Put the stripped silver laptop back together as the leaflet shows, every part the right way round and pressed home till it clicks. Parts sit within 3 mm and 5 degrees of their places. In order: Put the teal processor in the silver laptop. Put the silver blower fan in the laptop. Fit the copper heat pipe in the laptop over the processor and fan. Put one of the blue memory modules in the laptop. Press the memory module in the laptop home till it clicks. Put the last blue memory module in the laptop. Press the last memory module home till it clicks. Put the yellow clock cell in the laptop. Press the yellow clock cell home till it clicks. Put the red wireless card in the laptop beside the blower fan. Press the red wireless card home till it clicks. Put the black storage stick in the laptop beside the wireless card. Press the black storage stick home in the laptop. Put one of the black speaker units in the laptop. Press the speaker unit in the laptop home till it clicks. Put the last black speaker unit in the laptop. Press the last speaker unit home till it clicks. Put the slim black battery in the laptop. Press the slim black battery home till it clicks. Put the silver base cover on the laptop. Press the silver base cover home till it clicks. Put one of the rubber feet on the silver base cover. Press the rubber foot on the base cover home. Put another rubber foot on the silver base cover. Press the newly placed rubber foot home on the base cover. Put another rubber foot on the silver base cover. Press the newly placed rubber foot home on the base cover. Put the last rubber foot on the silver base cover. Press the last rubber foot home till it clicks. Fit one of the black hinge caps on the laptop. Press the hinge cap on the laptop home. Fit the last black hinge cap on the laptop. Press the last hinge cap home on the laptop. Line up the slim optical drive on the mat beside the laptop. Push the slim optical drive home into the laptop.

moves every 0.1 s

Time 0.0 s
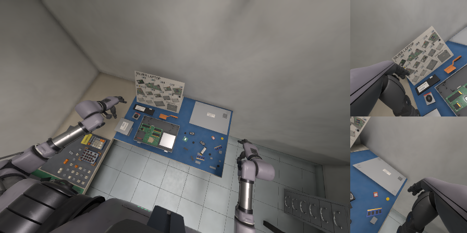C569 R606693268500600500533500594096t515488623i526605624m505606625r484606622l460602603e566648170 L414672332500600500467500406096t515512623i526395624m505394625r484394622l460398603e364606241 E519569

hold
R500500498
R499501493
R497501483500501499500
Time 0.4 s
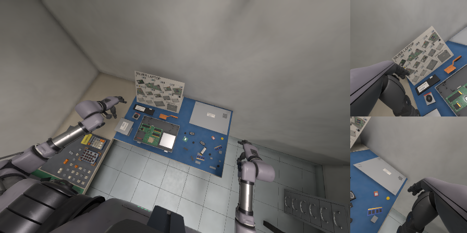C569 R605693266500600500533500594096t515488623i526605624m505606625r484606622l460602603e566647169 L414672332500600500467500406096t515512623i526395624m505394625r484394622l460398603e364606241 E519569

R494501473499502498500
R490500463
R487498458500501499500
R484494454500501499500
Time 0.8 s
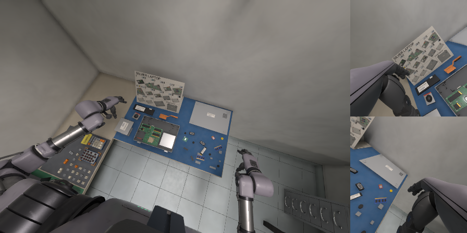C569 R602693252502600499535500594096t515488623i526605624m505606625r484606622l460602603e565642154 L414672332500600500467500406096t515512623i526395624m505394625r484394622l460398603e364606241 E519569

R481491455
R478488458500499500500
R477486461500498501500
R479486468500498502500
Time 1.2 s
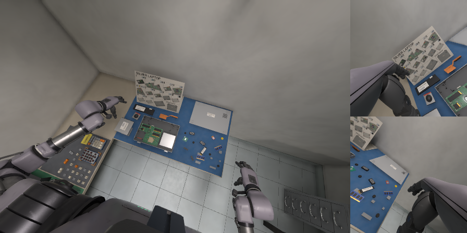C569 R592687233503600499534500594096t515488623i526605624m505606625r484606622l460602603e564629134 L414672332500600500467500406096t515512623i526395624m505394625r484394622l460398603e364606241 E519569

R482487475500499503500
R486489483
R491493490500499501500
hold
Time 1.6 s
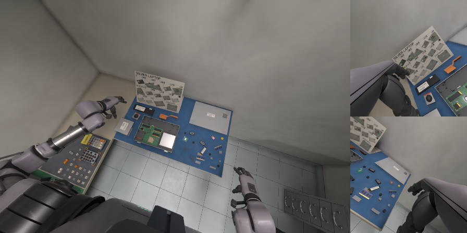C569 R587683227501600500533500594096t515488623i526605624m505606625r484606622l460602603e564620126 L414672332500600500467500406096t515512623i526395624m505394625r484394622l460398603e364606241 E519569

hold
hold
hold
R500502500 L500502500
R500507500e500507500 L500507500e500507500
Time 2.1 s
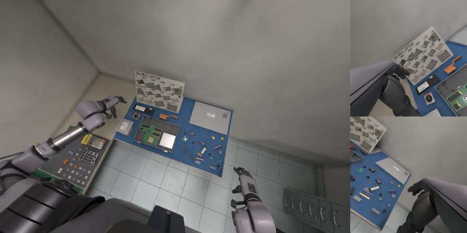C569 R587683227500600500533500594096t515488623i526605624m505606625r484606622l460602603e564620126 L414672332500600500467500406096t515512623i526395624m505394625r484394622l460398603e365606240 E519569

R500515500e501515499 L500515500e499514501
R500523500e500522500 L500523500e501524499
R500527500e495525501 L500528500e506534496
R500525500e496524501 L500526500e504530497
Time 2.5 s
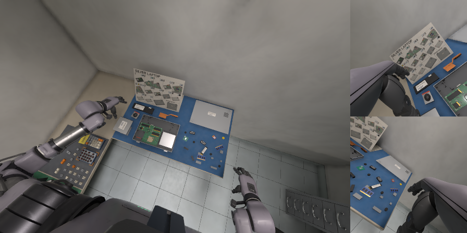C569 R581686224500600500532500595096t515488623i526605624m505606625r484606622l460602603e558621123 L408674328500600500467500405096t515512623i526395624m505394625r484394622l460398603e360609235 E519569

R499524500e498523500 L500524500e502525499
R500521500e501521500 L500520501e499521501
R500522500e501522500 L500522500e500522500
R500522500e501522500 L500522500e500522500
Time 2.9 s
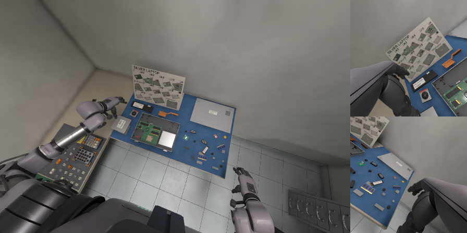C569 R582686226500600500532500595096t515488623i526605624m505606625r484606622l460602603e559622125 L409675330500600500468500405096t515512623i526395624m505394625r484394622l460398603e362610237 E519569

R500521500e501521500 L500521500e499520501
R500517500e506518498 L500516500e495511504
R500508500e507510498 L500508500e494502505
hold
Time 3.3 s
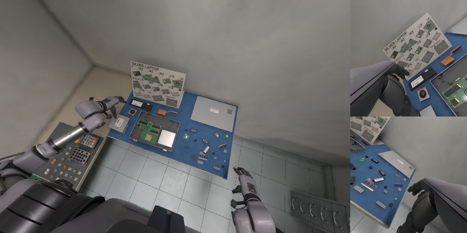C569 R583686224500600500531500595096t515488623i526605624m505606625r484606622l460602603e563623122 L408675326500600500469500405096t515512623i526395624m505394625r484394622l460398603e360609233 E519569

hold
R500501500
hold
hold
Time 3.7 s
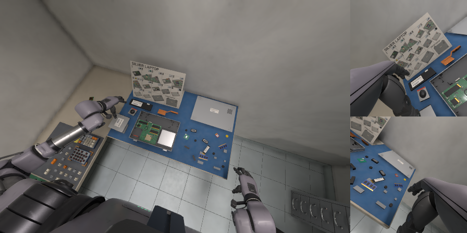C569 R583686224500600500531500595096t515488623i526605624m505606625r484606622l460602603e562622122 L408675326500600500469500405096t515512623i526395624m505394625r484394622l460398603e360608233 E519569

Lm500503500
Lm500520498r501513501l501503502
Lm500547483r503539494l505524506
Li500501500m500555459r505560468l511555493
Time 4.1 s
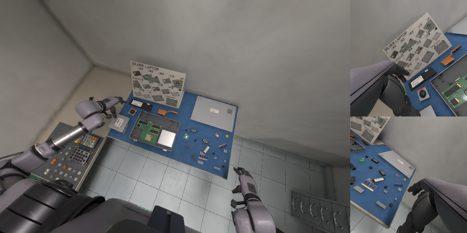C569 R583686224500600500531500595096t515488623i526605624m505606625r484606622l460602603e562622122 L408675326500600500469500405090t515512623i526395624m505420621r486412622l462406607e360608233 E519569

Lm500537455r503549451l512558464
Lm500513469r501522454l506534452
Li500499500r500504476
Ll500500490
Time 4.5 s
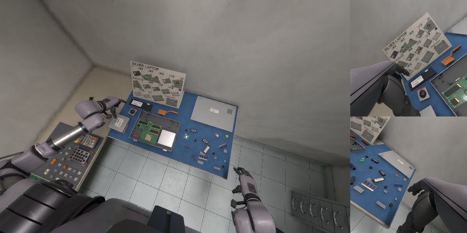C569 R583686224500600500531500595096t515488623i526605624m505606625r484606622l460602603e562622122 L408675326500600500469500405071t515512623i526395624m505456575r489460568l473463563e360608233 E519569

Lr500500498l500499497
B499501497
B496504490
Ll500500499 B492508480
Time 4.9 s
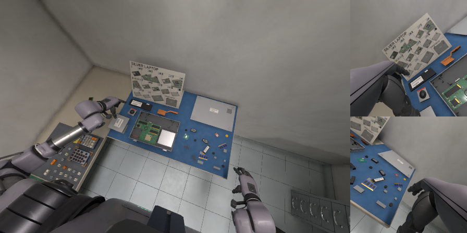C570 R584680223500600500533500595096t515488623i526605624m505606625r484606622l460602603e562617121 L411669328500600500467500406072t515512623i526395625m505456575r489460566l473462560e362603236 E519569

B488513470
B484517460
B481521452
B478524444
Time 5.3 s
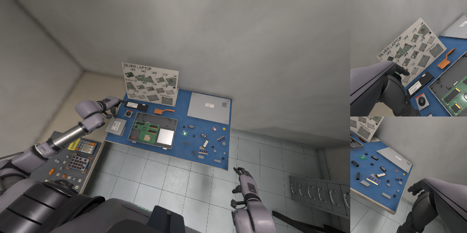C569 R586678223500600500531500595096t515488623i526605624m505606625r484606622l460602603e562614119 L412667326500600500468500405072t515512623i526395625m505456575r489460566l473462560e363601235 E519569

B476527437
L500500500 B474530429
B472532426
B470534420
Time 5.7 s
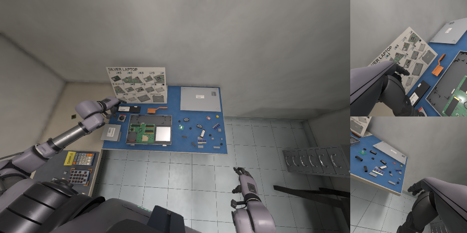C569 R583682220500600500535500594096t515488623i526605624m505606625r484606622l460602603e558618119 L413671329500600500465500406072t515512623i526395625m505456575r489460566l473462560e361605238 E519569

B469536417
B469537415
B468537414
B469536416
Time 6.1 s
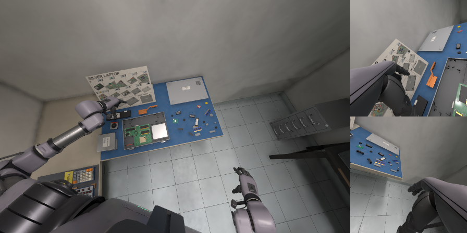C569 R582682225500600500532500595096t515488623i526605624m505606625r484606622l460602603e556618120 L408671329500600500468500405072t515512623i526395625m505456575r489460566l473462560e359605239 E519569

R501500500500500500500 B469536417
B470535419
B471533423
B473531428
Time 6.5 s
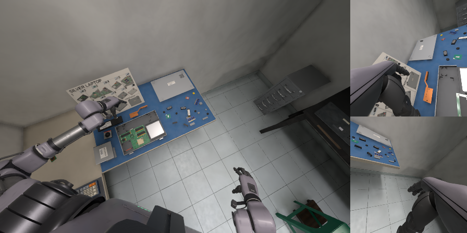C569 R587681223500600500534500594096t515488623i526605624m505606625r484606622l460602603e564616122 L416669331500600500465500406072t515512623i526395625m505456575r489460566l473462560e365603240 E519569

B475528434
B478525441
B480522448
B483518457
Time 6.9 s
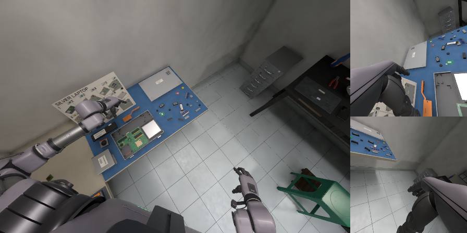C569 R580683224500600500533500594096t515488623i526605624m505606625r484606622l460602603e558618123 L409671331500600500466500406072t515512623i526395625m505456575r489460566l473462560e359605239 E519569

B487514466
B490510475
B494506485
hold
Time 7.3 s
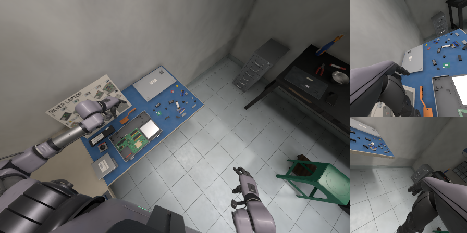C569 R585682229500600500532500595096t515488623i526605624m505606625r484606622l460602603e564618127 L412671333500600500468500405072t515512623i526395625m505456575r489460566l473462560e363605241 E519569

hold
hold
hold
L509506503500503500500t500499500i500501500
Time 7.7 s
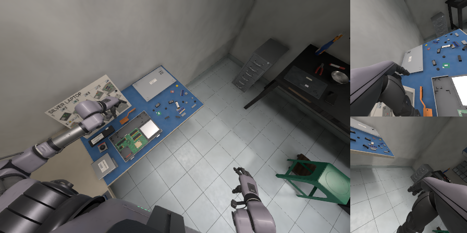C569 R585682229500600500532500595096t515488623i526605624m505606625r484606622l460602603e564618127 L412671333500600500468500405072t515512623i526395625m505456575r489460566l473462560e363605241 E519569

L520513506500506500500t500496501i500504501
L533521509500509499500t500493501i499507501
L536523510500511500500t500491501i499509501
L538524512500512500500t500490500i499510500
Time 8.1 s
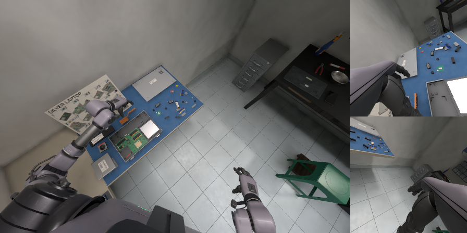C569 R585682229500600500532500595096t515488623i526605624m505606625r484606622l460602603e564618127 L423678336501600500457500410060t515505624i525403626m505456575r489460566l473462560e381629239 E519569

L539524512501512500500t500490498i499510497
L539524511501512500500t500490492i499510492
L538524511500512500500t500490488i499509488
L538525512500512500500t500491488i500504493
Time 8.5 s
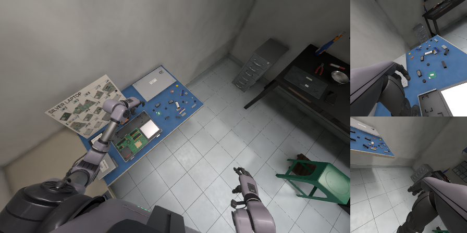C569 R585682229500600500532500595096t515488623i526605624m505606625r484606622l460602603e564618127 L439688341501600500442500419038t515490617i524418618m505456575r489460566l473462560e405643244 E519569

L538524512501512500500t500496493i500504493
L539525511501512500500t500498500i500503499
L537524511500511500500t500491500i499510497m500500497r500500498l500500498
L536525511500511500500t500499499i500500499m500500499r500500499l500501500
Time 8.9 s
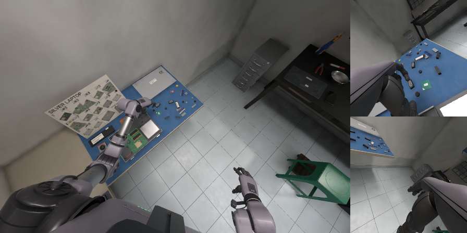C569 R585682229500600500532500595096t515488623i526605624m505606625r484606622l460602603e564618127 L453697345501600500430501428031t515486611i524422613m505456574r489460566l473462559e423647251 E519569

L534525510501511500500t501495498i500504498m500500499r500500499l500500499
L526525507501508500500t500503497i500497498m500500501r500500501l500500501
L518525505500505500500t500503498i500498498m500500501
L509525503500503500500
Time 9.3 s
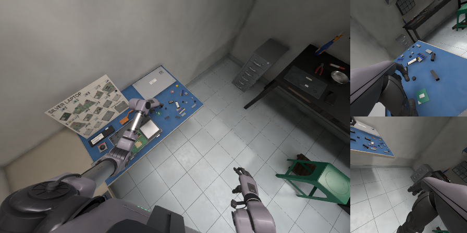C569 R585682229500600500532500595096t515488623i526605624m505606625r484606622l460602603e564618127 L466709349501600500421501439028t516483608i524424610m505456574r489460566l473463559e435647258 E519569

L504523501
L500514500
hold
hold
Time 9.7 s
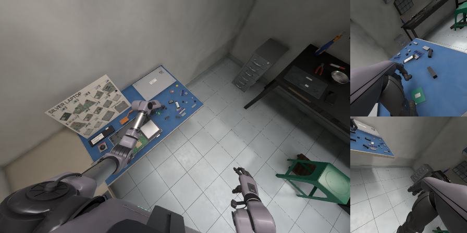C569 R585682229500600500532500595096t515488623i526605624m505606625r484606622l460602603e564618127 L467716349501600500420501440030t516485608i524423609m505456574r489460566l473463559e437646260 E519569

hold
L500511499
L500521499501501500500
L500525499
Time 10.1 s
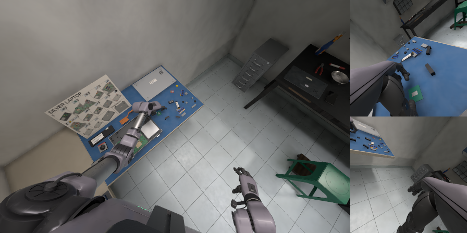C569 R585682229500600500532500595096t515488623i526605624m505606625r484606622l460602603e564618127 L467721349501600501420502441030t516485608i524423609m505456574r489460566l473463559e438646261 E519569

L500520500
L500515501
L500510500
L500505500
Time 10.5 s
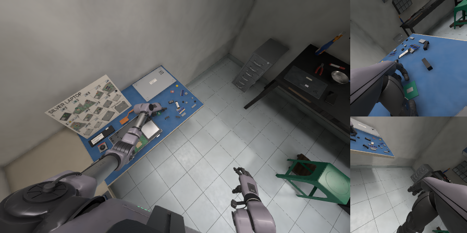C569 R585682229500600500532500595096t515488623i526605624m505606625r484606622l460602603e564618127 L467726349501600501420502441030t516485608i524423609m505456574r489460566l473463559e439644264 E519569

hold
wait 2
Lt499497500i500503500
Lt499495500i499505500
L501501499
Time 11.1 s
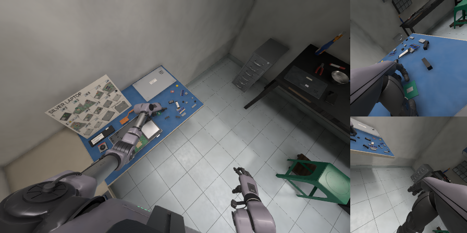C569 R585682229500600500532500595096t515488623i526605624m505606625r484606622l460602603e564618127 L467726349501600501420501441027t516483608i523426609m505456574r489460566l473463559e439644264 E519569

Li499505500
Lt500495500i500505500
Li499505500
Li499504500
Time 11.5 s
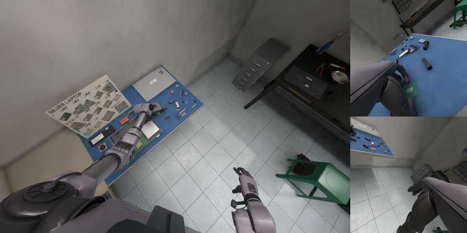C569 R585682229500600500532500595096t515488623i526605624m505606625r484606622l460602603e564618127 L467726349501600501420502441020t515479608i523432609m505456574r489460566l473463559e439644264 E519569

Lt500497501i499504501
Lt500499500i500501499
Lt501497499i500503498m500500497r500500497l500500498
hold
Lt500496499i499505498m500500497r500500497l500500497
Lm500500497r500500497
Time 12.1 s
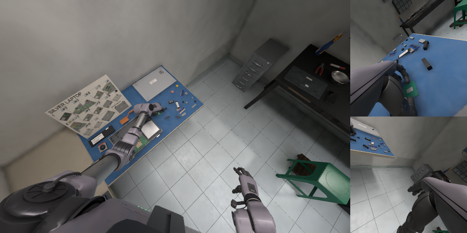C569 R585682229500600500532500595096t515488623i526605624m505606625r484606622l460602603e564618127 L467726349501600501420502441019t516478608i523432609m505456571r489460563l473463557e439644264 E519569

Lm500500497l500500498
Lm500500497r500500497l500500498
hold
Lm500500497r500499498l500499498
